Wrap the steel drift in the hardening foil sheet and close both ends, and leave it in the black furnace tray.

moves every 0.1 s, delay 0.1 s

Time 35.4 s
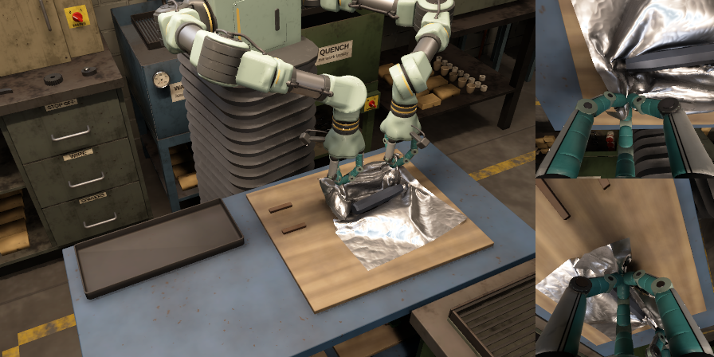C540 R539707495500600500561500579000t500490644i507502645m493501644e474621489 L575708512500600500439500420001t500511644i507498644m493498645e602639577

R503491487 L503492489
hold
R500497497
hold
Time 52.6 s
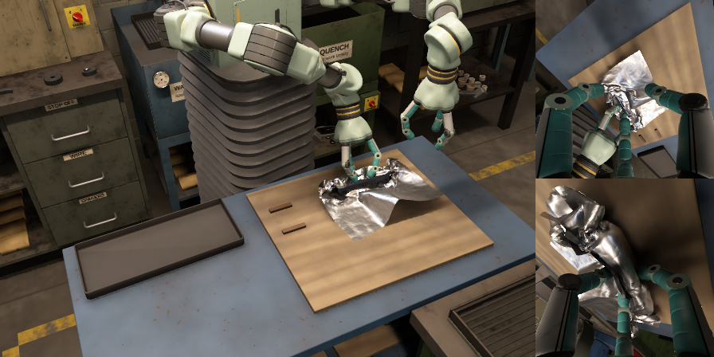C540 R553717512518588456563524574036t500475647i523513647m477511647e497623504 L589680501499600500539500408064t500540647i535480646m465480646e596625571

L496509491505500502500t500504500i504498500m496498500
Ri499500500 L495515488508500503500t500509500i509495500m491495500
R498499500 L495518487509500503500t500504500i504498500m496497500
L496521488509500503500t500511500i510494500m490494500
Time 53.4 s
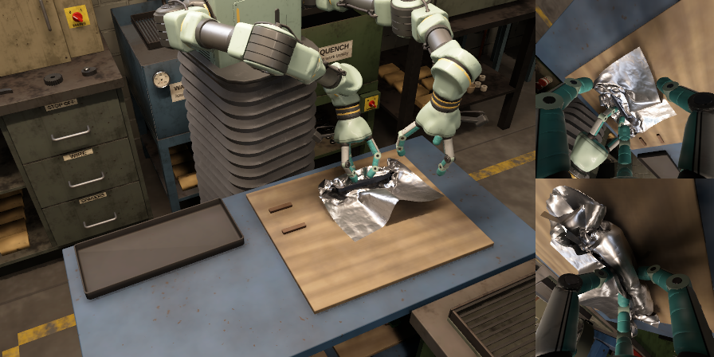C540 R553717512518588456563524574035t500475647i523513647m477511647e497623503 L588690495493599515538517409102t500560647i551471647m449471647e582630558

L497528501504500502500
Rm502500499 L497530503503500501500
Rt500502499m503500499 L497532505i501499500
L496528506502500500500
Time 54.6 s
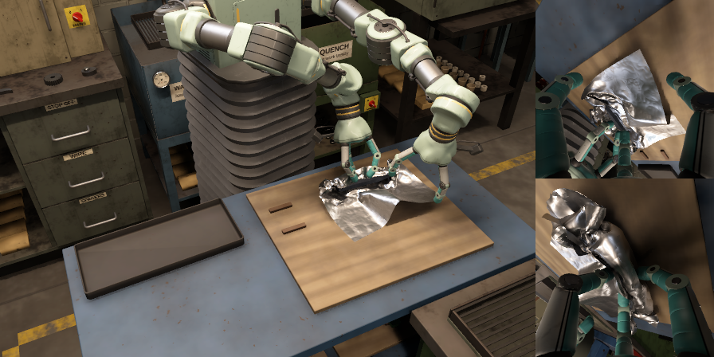C540 R553717512518588456563524574033t500476646i522513647m478511646e497623503 L587706495491597522538524410124t500570647i561465647m440465647e567643548

L492508509497500499500
L490512511496500498500t500504500i504498500m496498500
L490516511495500499500
L491520509495500499500
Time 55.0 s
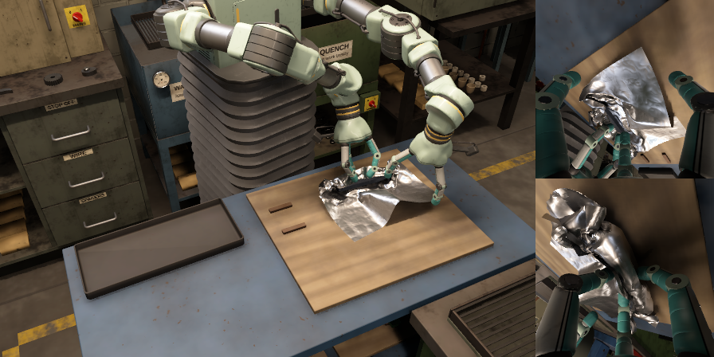C540 R553717512518588456563524574033t500476646i522513647m479511646e497623503 L585709497493598519538520410133t500574647i564463647m435463647e579642555

L493523508496500499500
L495522506
L497515504
hold
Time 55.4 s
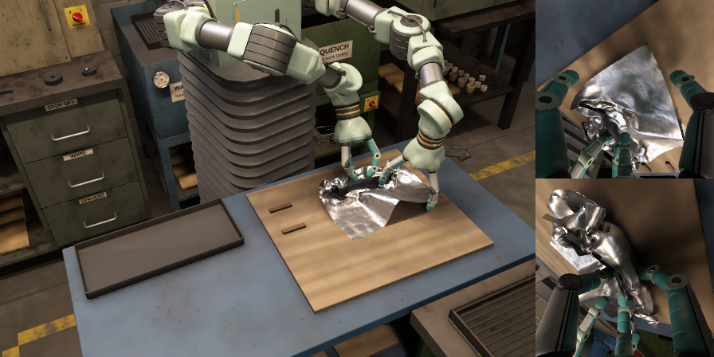C540 R553717512518588456563524574033t500476646i522513647m479511646e497623503 L584716498493599516538517409134t500575647i565463647m435463647e583645559

hold
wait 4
L498499502
L498499503
hold
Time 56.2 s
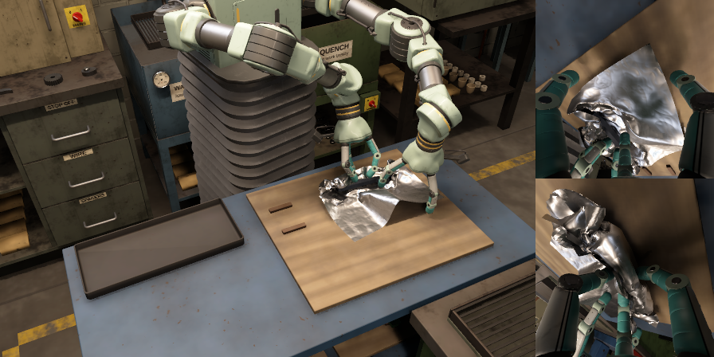C540 R553717512518588456563524574033t500476646i522513647m479511646e497623503 L584717498493599515538517409134t500575647i565463647m435463647e584647559

hold
hold
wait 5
L499501501t500498500i498501500m502501500
L500503500501500500500t500494501i494504502m507503502
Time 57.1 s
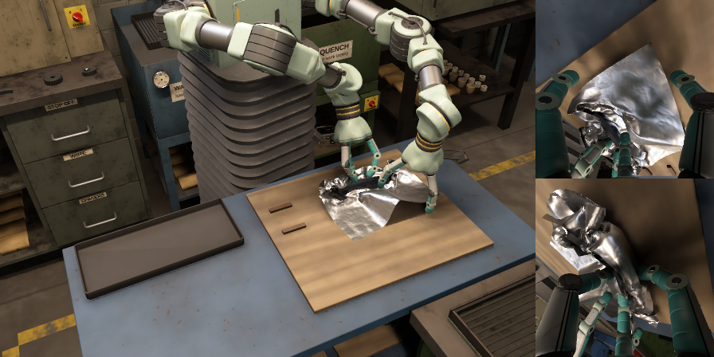C540 R553717512518588456563524574033t500476646i522513647m479511646e497623503 L584717498493599515538517409134t500575647i565463647m435463647e584647559

L500504500t500496500i497501500m503501500
L500503500502500501500t500496501i494504502m506503502
Lt500487501i482510502m517510502
L499500502502500501500t500497499i496502499m504502499
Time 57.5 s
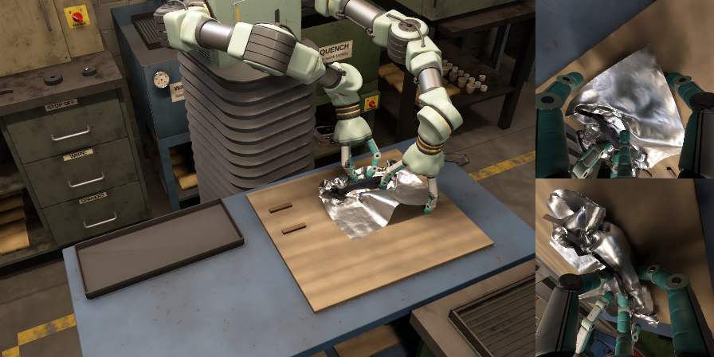C540 R553717512518588456563524574033t500476646i522513647m479511646e497623503 L584719498493598517538518409120t500569648i559466648m441466648e582648558

L499500503t500496499i502499498m498499498
L498500504t500492500i490506499m510506499
L498499505501500500500t500477499i471517497m529517497
L498499505502500500500t500470496i462522492m538522492
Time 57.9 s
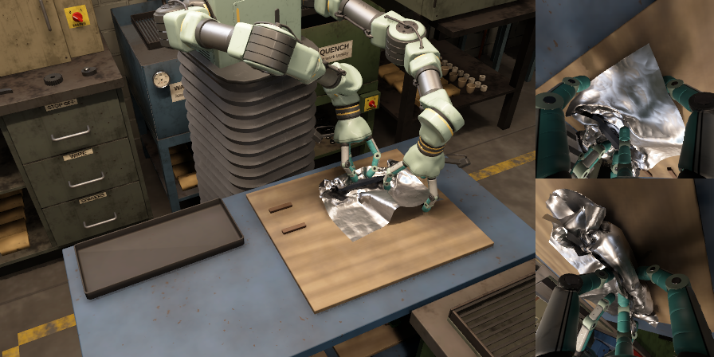C540 R553717512518588456563524574033t500476646i522513647m479511646e497623503 L584719498492598518538520410096t500557648i548473648m452472648e581648557

Lt500470493i467519488m533519488
L498498503t500508500i515492501m485492501
L498496502501500500500t500518503
L498493502t500505503i514492505m486492505
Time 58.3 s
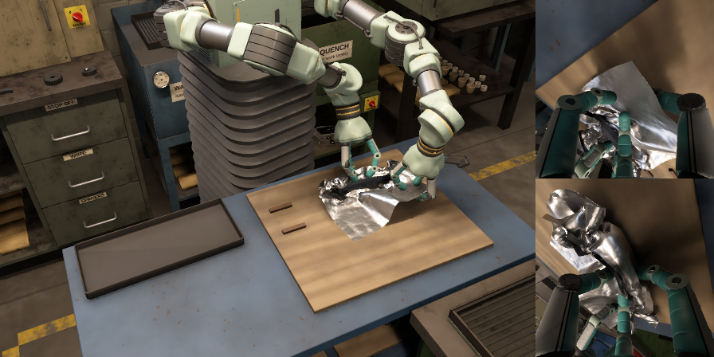C540 R553717512518588456563524574033t500476646i522513647m479511646e497623503 L584719499492598520538521410050t500539645i526485644m474485644e580648557

L498489502t500502501i506496501m494496501
L498485502t500500499i499500500m501500500
L498483502t500502500i502499500m498499500
L498482502t500499500i499500500m501501500
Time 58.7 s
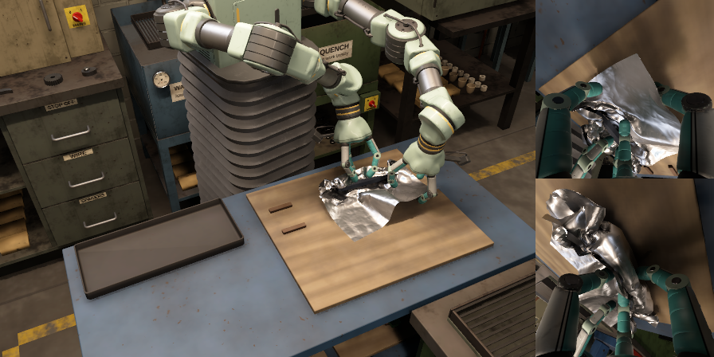C540 R553717512518588456563524574033t500476646i522513647m479511646e497623503 L584716499492598520538522410071t500544646i537479646m463478646e581646557

L498483503t500494500i494503499m506504499
L498485504499500500500t500497500i497502500m503502500
L498486505498500500500t500495499i494504499m506503499
L497486505t500488498i486508497m513508497
